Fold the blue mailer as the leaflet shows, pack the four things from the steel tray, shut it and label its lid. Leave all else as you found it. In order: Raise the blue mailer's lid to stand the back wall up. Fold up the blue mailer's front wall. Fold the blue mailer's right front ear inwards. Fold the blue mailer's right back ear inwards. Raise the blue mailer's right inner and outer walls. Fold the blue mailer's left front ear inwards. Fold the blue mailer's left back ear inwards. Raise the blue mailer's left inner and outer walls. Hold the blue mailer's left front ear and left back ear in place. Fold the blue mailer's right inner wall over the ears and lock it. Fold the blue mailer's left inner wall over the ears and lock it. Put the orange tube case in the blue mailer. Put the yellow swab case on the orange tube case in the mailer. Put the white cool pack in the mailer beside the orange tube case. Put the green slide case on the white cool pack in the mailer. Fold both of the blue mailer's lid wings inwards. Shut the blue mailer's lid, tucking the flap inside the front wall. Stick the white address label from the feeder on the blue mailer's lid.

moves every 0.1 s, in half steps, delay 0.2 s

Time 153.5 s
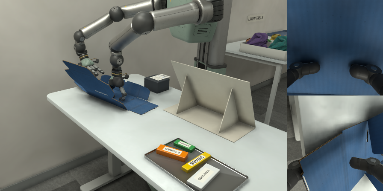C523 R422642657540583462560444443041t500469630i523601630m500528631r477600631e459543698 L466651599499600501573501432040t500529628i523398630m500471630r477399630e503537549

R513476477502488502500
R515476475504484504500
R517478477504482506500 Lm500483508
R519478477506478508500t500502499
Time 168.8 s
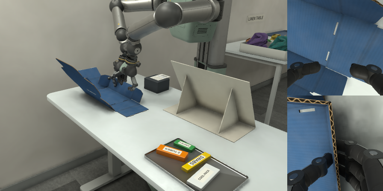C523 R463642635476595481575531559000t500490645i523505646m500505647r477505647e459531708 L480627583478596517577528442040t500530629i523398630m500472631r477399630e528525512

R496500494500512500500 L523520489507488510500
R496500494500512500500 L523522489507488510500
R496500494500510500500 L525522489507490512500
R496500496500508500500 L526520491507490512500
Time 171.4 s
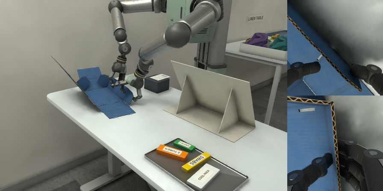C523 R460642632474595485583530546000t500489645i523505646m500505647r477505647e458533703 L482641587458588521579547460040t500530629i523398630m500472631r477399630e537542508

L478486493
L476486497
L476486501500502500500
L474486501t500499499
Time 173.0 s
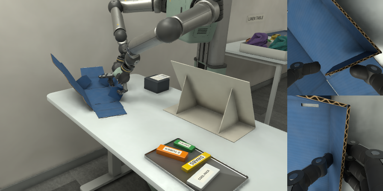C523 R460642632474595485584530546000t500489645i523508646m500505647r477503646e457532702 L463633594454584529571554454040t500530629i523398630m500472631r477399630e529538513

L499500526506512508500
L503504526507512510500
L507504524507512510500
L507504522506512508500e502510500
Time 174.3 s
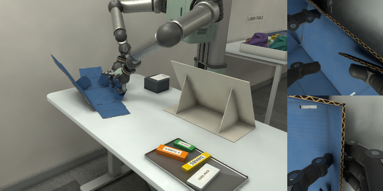C523 R460642632474595485583530546000t500490644i523507646m500505647r477504646e457532703 L462634604451577542557564449039t500529629i523398630m500472631r477399630e529543514

Rt500512495i500493498m500491496r500491496 L490496465496510492500t500501500
L500498466494510494500
L512502465494514496500
L524502469496518496500e509482489
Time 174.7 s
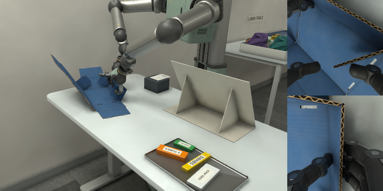C523 R460642632474595485583530546000t500490644i523507646m500505647r477504646e457532703 L459634597459580543557559443040t500529629i523398630m500472631r477399630e529539512

L530504468496520496500
L524504469496522496500
L512504463496524496500
L487500453496526498500
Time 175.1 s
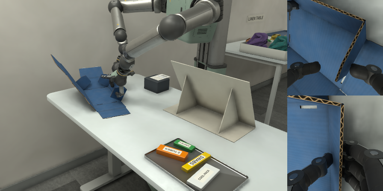C523 R460642632474595485583530546000t500489645i523507646m500505647r477503646e457532702 L464634590467583544550555434040t500530629i523398630m500472631r477399630e532535510

L467498442496528498500
L458498438496530498500e471476522
L458498436496530498500
L452502439496528498500
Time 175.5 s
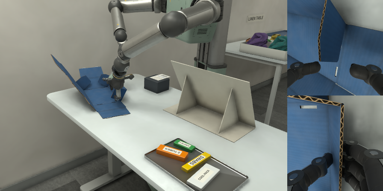C523 R460642632474595485583530546000t500489645i523507646m500505647r477503646e457532702 L462635579477585547537552423040t500530629i523398630m500472631r477399630e531532509

L449510443494530498500
L445516447494530498500
L447518453494528500500
L472510474496516500500e466524544
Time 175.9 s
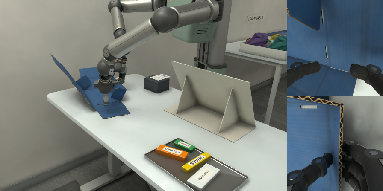C523 R460642632474595485583530546000t500489645i523507646m500505647r477503646e457532702 L452636566489587548519550415040t500530629i523398630m500472631r477399630e523529517

hold
hold
hold
Rt500515493i500492496m500490495r500491496
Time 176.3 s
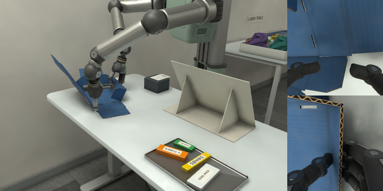C523 R460642632474595485583530546000t500489645i523507646m500505647r477503646e457532702 L445639559496588548508548412040t500530629i523398630m500472631r477399630e515533526

Rt500518491i500490495m500488494r500489495
R500502500
hold
R500502500
hold
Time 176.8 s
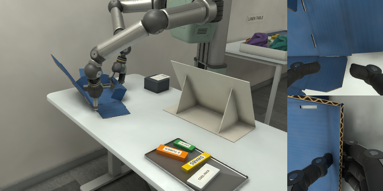C523 R460642632474595485583530546000t500489644i523506646m500504647r477503646e457532702 L445639559496588547508547412040t500530629i523398630m500472631r477399630e515532526

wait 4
L484506499498500504500
L470514498498498508500
L466518502498498508500
L468516508496496506500
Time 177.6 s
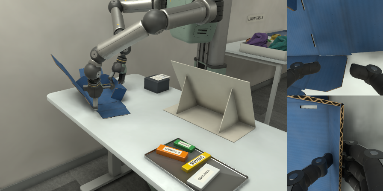C523 R460642632474595485583531546000t500490644i523506646m500504647r477503646e457532703 L443639559495588547507547412040t500530629i523398630m500472631r477399630e515533527

L473510520496498506500
L482504529
L492496533500500502500
L502490528502500500500
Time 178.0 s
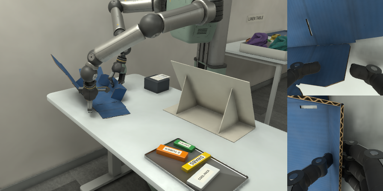C523 R460642632474595485583530546000t500490644i523506646m500504647r477503646e457532703 L436643561490589545506546411040t500530629i523398630m500472631r477399630e511537532

R502502500 L509486520
L517482515502502498500
L523482515502502496500
L523482515502502496500
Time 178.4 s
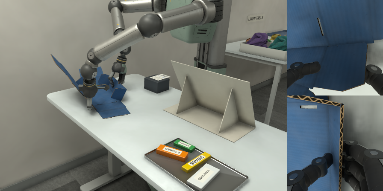C523 R460642632474595485583531546000t500490644i523506646m500504647r477503646e457532702 L435642566490588546506546412040t500530629i523398630m500472631r477399630e511537533

L521484515t500499500
L517486519500502498500
L517486521502502496500
L515484521
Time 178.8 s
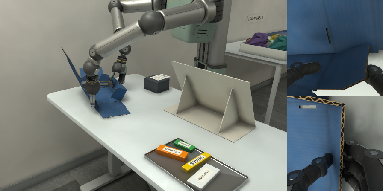C523 R460642632474595485583530546000t500490644i523506646m500504647r477503646e457532703 L439638569492588547506547412041t500530629i523398630m500472631r477399630e512534529

L513486523502502498500t500498500
L509488526
L508490528500502498500
L508490528
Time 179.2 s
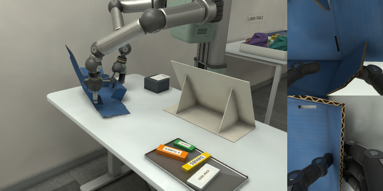C523 R460642632474595485583530546000t500490644i523506646m500504647r477503646e457532703 L442636573494588547506548412041t500531629i523398630m500472631r477399630e513532528

L504492528e491494513
L500494528502500500500
L496494530t500498499
L494496528
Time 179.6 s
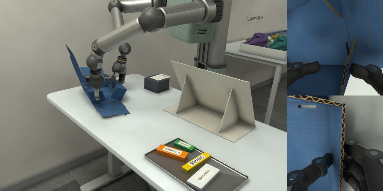C523 R460642632474595485583531546000t500490644i523506646m500504647r477503646e457532702 L443634580496588548506548412041t500530629i523398630m500472631r477399630e512530530

L491500527
L487502523500500502500
Ri500489495m500488494 L485502523t500498500
L485502521500498502500
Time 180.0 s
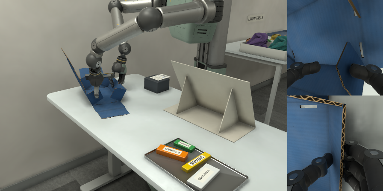C523 R460642632473595485583531546000t500490644i523506646m500504647r477503646e457532702 L441634586496587548505549413040t500529629i523398630m500472631r477399630e510531533

L483502519t500499500
L483502517500500504500
hold
R502502500 L498500504
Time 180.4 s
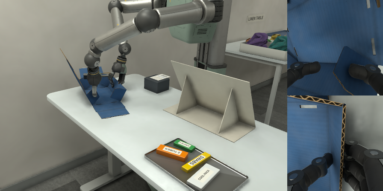C523 R460642632473595485583531546000t500489644i523506646m500504647r477503646e457532702 L437634590495587548506549413039t500528629i523398630m500472631r477399630e507533537

hold
Lt500501500
hold
hold
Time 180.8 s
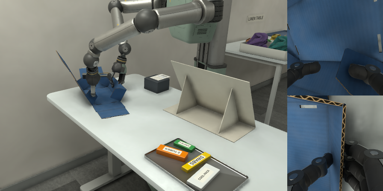C523 R460642632473595485583531546000t500490644i523506646m500504647r477503646e457532702 L436635592494587549505549413039t500528629i523398630m500472631r477399630e507534539

L504500498
L504500496t500501501
hold
hold
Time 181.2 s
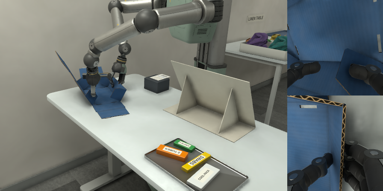C523 R460642632473595485583531546000t500490644i523506646m500504647r477503646e457532702 L436635592494587548505549413039t500529629i523398630m500472631r477399630e507534539

Lt500501500
Lt500501500
L498500502
L492502502
L488504505
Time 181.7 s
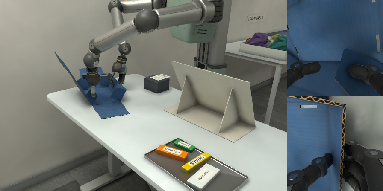C523 R460642632473595485583531546000t500490644i523506646m500504647r477503646e457532702 L436635591494587548505549413040t500530629i523398630m500472631r477399630e507534538

L488504507
L490504507
L490504505
L494504504
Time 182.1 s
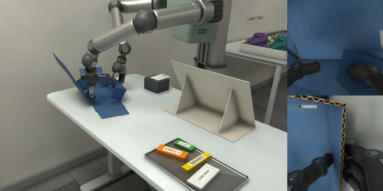C523 R460642632473595485583531546000t500490644i523506646m500504647r477503646e457532702 L433636592494587549505549413040t500530629i523398630m500472631r477399630e505535542

L498500502
hold
hold
hold
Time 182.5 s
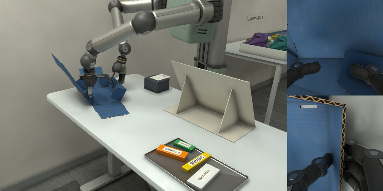C523 R460642632473595485583531546000t500490644i523506646m500504647r477503646e457532702 L432637593494587549505549413041t500530629i523398630m500472631r477399630e504536544

L515494489500496500500
L529488478500494500500
L532488472500494500500t500499500
L528490472502494500500
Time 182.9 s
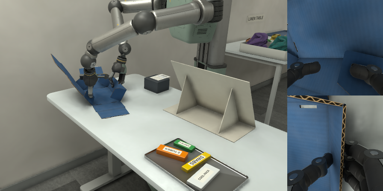C523 R460642632474595485583531546000t500490644i523506646m500504647r477503646e457532702 L433636592493587548506549413041t500530629i523398630m500472631r477399630e505535542

L522494471502492500500
L516498467502492500500e516494473
L512504461502494500500
L510506457502492500500
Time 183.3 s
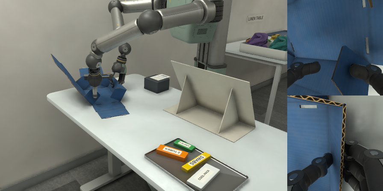C523 R460642632473595485583531546000t500490644i523506646m500504647r477503646e457532702 L439635586490587548511549414040t500530629i523398630m500472631r477399630e511534532

L519502455502490500500
Rt500517492i500488494r500490495 L533492454502490500500
L549486449502488500500
L561482448504486500500
